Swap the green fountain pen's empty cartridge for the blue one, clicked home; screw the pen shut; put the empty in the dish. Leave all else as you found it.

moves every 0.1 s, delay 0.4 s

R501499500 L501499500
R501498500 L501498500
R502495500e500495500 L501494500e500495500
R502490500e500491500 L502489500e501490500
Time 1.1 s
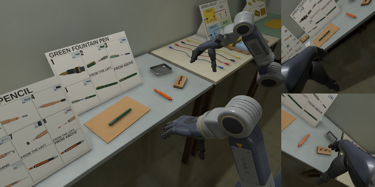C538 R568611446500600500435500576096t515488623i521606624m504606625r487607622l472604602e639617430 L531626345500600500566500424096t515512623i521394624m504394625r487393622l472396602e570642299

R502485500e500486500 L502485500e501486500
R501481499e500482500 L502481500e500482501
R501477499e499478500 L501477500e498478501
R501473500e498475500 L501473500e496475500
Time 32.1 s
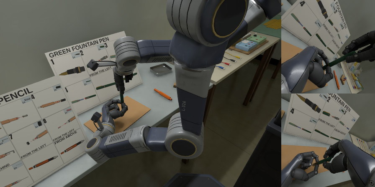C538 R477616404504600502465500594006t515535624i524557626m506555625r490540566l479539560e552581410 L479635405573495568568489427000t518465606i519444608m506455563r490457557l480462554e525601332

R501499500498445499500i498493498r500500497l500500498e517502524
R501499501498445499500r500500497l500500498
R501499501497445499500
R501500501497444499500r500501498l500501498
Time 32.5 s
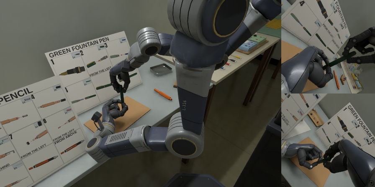C538 R478616404504600502407503537003t515537624i524557625m507554624r490540562l479539556e567590422 L479635406573495568568489427000t517465606i519444608m506455563r490457557l480462554e525601332

R501500500497444499500
R501499500497445498500
R501499500497445498500r499501499l500501499
R500499500497448498500
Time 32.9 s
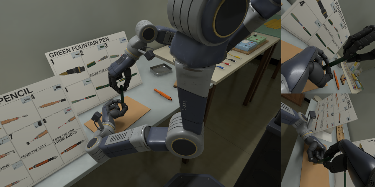C538 R478616404504600503410505457004t515537624i524557626m507554624r491540559l479539553e570588432 L479635406573495568568489427000t517465606i519444608m506455563r490457557l480462554e525601332

R500499500498451499500
R501499499498462499500r500501499l500501499
R502499499499481500500
R502499500
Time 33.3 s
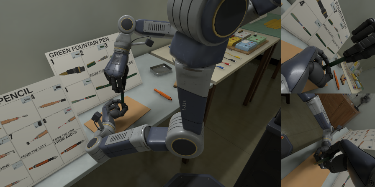C538 R477616404504600503471504404004t515537624i524557626m507554624r490541557l479541552e557576437 L479635406573495568568489427000t517465606i519444608m506455563r490457557l480462554e525601332

hold
hold
hold
Rt500508497i499494498m500498499r500501499
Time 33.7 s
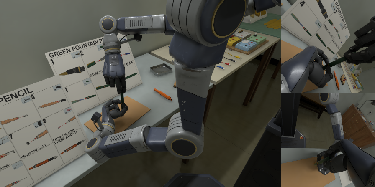C538 R477616404503600502514502401004t515537624i524557626m507554624r490542556l478542551e544563432 L479635405573495568568489427000t517465606i519444608m506455563r490457557l480462554e525601332

R502499499500504500500t500503499i500498499m500499500r500501500
R502499500501521500500t500499500i500501500m500501500r500499500
R502499501502539501500t500498500i500502500m500502500r500499500
R503499501502549502500t500497500i500504500m500503500
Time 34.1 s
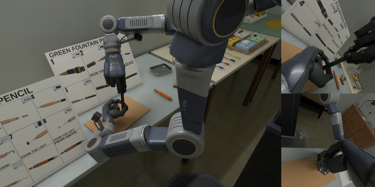C538 R477616404503600502514502401004t515537624i524557626m507554624r490542556l478542551e544563432 L479635406573495568568489427000t517465606i519444608m506455563r490457557l480462554e525601332

R503499499502553502500e543535506
R502499498502555501500m500502500
R501499498501555501500t501500500
R501499499502555502500
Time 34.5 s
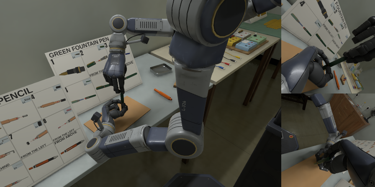C538 R477616404503600503465504406009t515534624i524559625m507557624r490542556l478542551e556575437 L479635406573495568568489427000t517465606i519444608m506455563r490457557l480462554e525601332

R501500499502556502500
R501500499502556502500
R501500499503555501500
R501500499503555500500
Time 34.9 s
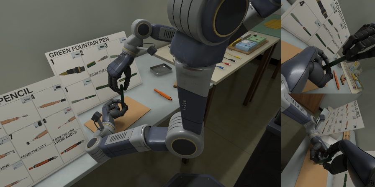C538 R478616404504600502408505462012t515533624i524561625m507559625r490542556l478542551e570587433 L479635405573495568568489427000t518465606i519444608m506455563r490457557l480462554e525601332

R500500499503556501500
R500499499503556501500
R500499499503556501500m500501500r500500502l500499501
R501499499503556500500l500498504e460472469
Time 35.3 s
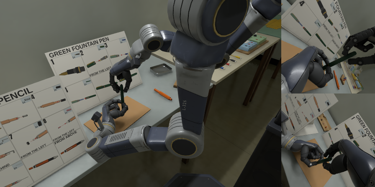C538 R478616404504600501410503543012t516533624i524561625m507559625r490542556l478542551e568589423 L479635406573495568568489427000t518465606i519444608m506455563r490457557l480462554e525601332

R502499499502555500500t499500500m500502500r500499505l500499503
R502498499502539500500i499499500m500501501l501499505
R502499499501517500500l501499504
R502499500r500500502l501499504
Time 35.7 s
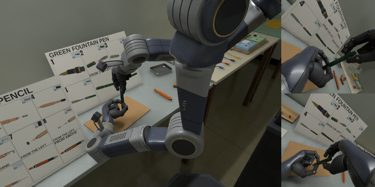C538 R477616404503600502472499596012t516533624i524561625m507559625r490541557l478541552e552581411 L479635405573495568568489427000t518465606i519444608m506455563r490457557l480462554e525601332

Rr500500502
Rt500501500i500498500m500498500r500500504l500500502
Rt500504500i500495500m500494500
R501499499500499500500
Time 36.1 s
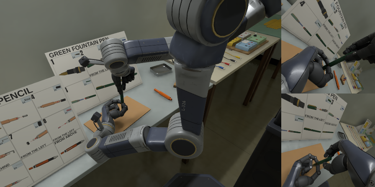C538 R477616404503600502507497600012t515533624i523561625m507560625r490541561l479539557e546575405 L479635405573495568568489427000t518465606i519444608m506455563r490457557l480462554e525601332

Rt500504500i500494500m500494500
R502500500500498500500t500501499i500499499m500498499
R502500501499482500500t501506498i500497499m499497498l500500499
R502500500499461499500t501511496i499496498m499496497r500500497l500500497
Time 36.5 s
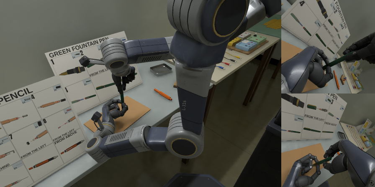C538 R477616404504600502507498600008t515535624i523558626m507557626r490540565l479539559e546575405 L479635405573495568568489427000t518465606i519444608m506455563r490457557l480462554e525601332

R502500500498448499500t501513496i499495498m499495497l501500497
R502499500498445499500t500511497i499495498e535524534
R502499500498445499500i499494498r500500497l501501498
R502499500498445499500l501501498
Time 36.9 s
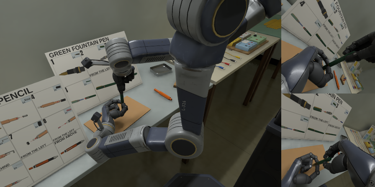C538 R477616404504600502487499599005t515535624i524556626m506555625r490540565l478539559e548577407 L479635405573494568568489427000t518465606i519444608m506455563r490457557l480462554e525601332

R501499500498444499500r500500497l500500498
R501500500498444499500r500500497l500500498
R501500501497445499500
R501500501497445499500r500501497l500501498
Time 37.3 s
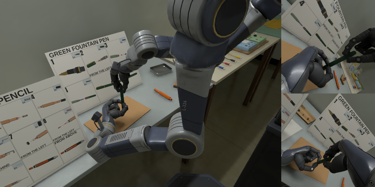C538 R478616404504600502419502558003t516537624i524556625m506555625r490540562l479540556e563588420 L479635406573495568568489427000t518465606i519444608m506455563r490457557l480462554e525601332

R501499501497445499500
R501499501497444499500
R500499501497444498500m500496499r499501499l500501499
R500499500498445498500
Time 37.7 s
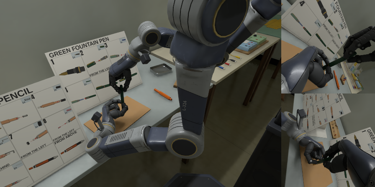C538 R478616404504600503405505469003t516537624i524556625m506554625r491541558l479540553e571588432 L479635405573495568568489427000t517465606i519444608m506455563r490457557l480462554e525601332

R501499499498447499500
R501500499497451499500t499510497r500501499
R501499499498460499500
R501498500499479499500
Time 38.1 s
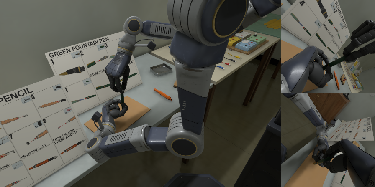C538 R477616404504600503450504413003t516537624i524556625m506554625r490542557l478541552e562580437 L479635406573495568568489427000t517465606i519444608m506455563r490457557l480462554e525601332

R502499500
hold
R502500500500500500500
hold
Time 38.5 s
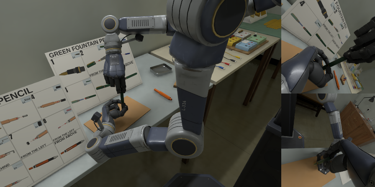C538 R477616404504600502514502401003t515537624i524556625m506554625r490543556l478542551e543563432 L479635405573494568568489427000t517465606i519444608m506455563r490457557l480462554e525601332

hold
R502499500t500506498i499496499m500498499
R502499500501504501500t500501500i500499500m500499500
R502500501501521501500t500499500i500501500m500501500e519517514
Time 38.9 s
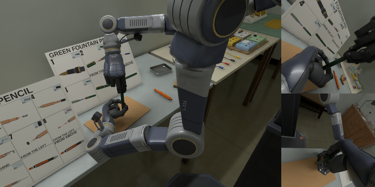C538 R477616404504600502514501401003t515537624i524556625m506554625r490543556l478542551e543563432 L479635406573495568568489427000t517465606i519444608m506455563r490457557l480462554e525601332

R502500500501539501500t500498500i500503500m500503500
R503500500502549501500t500497500i500504500m500504500
R503499500502553501500
R502499499502555502500i500502500
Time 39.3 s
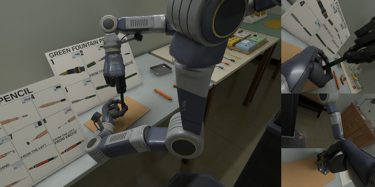C538 R477616404503600503508502400005t515536625i524556626m506555626r490543556l478542551e544564433 L479635405573495568568489427000t517465606i519444608m506455563r490457557l480462554e525601332

R501499498502556502500
R501499498502555502500m500502500r500500503l500499501
R500499499502555502500r500499504l501498505
R500500499502556501500r500498507l500499504
